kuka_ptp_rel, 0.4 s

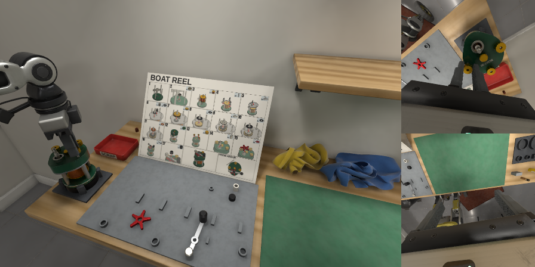R joints 131 64 -98 100 -66 115 -140, 370 -330 362, 0 0 -100, 0 -100 0, 110. L joints 110 72 -113 90 96 -86 146, 436 436 149, 0 0 -100, 77 64 0, 19. Torso joints 418. Base. Head 13 36. Camera 125 20 482, 79 18 -58, 23 -97 0

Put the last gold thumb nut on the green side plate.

R: PTP_REL {A1 -0.03, A2 -0.05, A3 -0.01, A4 -0.05, A5 -0.01, A6 -0.02, A7 -0.01}
L: PTP_REL {A1 -1.51, A2 -0.21, A3 0.33, A4 -0.42, A5 -0.30, A6 1.06, A7 -8.97}
L: GRIP(0.0)
